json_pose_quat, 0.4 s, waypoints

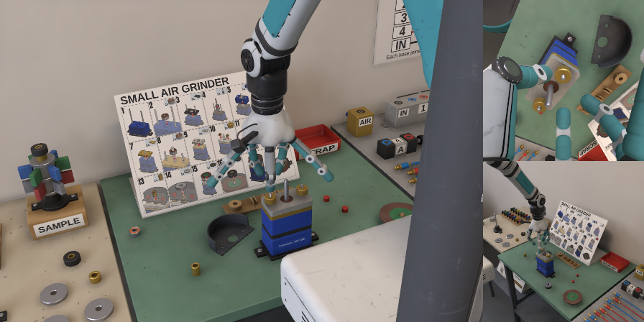R 527 66 197, 0 0 -100, 93 -36 0, 45, tips 0 -33 147, 113 -37 129, 17 24 147, -17 23 147, -113 -37 129. Base. Camera -272 417 775, 80 -29 -53, -37 -93 -5
{"arm": {"position": [0.527, 0.066, 0.197], "rotation": [0.000, -0.826, -0.564, 0.001], "gripper": 0.045, "thumb": [0.000, -0.033, 0.147], "index": [0.113, -0.037, 0.129], "middle": [0.017, 0.024, 0.147], "ring": [-0.017, 0.023, 0.147], "little": [-0.113, -0.037, 0.129]}, "base": [0.000, 0.000, 0.000]}

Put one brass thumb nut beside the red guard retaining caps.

{"arm": {"position": [0.527, 0.066, 0.189], "rotation": [0.001, -0.825, -0.566, -0.001], "gripper": 0.039, "thumb": [0.000, -0.029, 0.147], "index": [0.114, -0.037, 0.129], "middle": [0.016, 0.022, 0.147], "ring": [-0.016, 0.022, 0.147], "little": [-0.113, -0.037, 0.130]}}
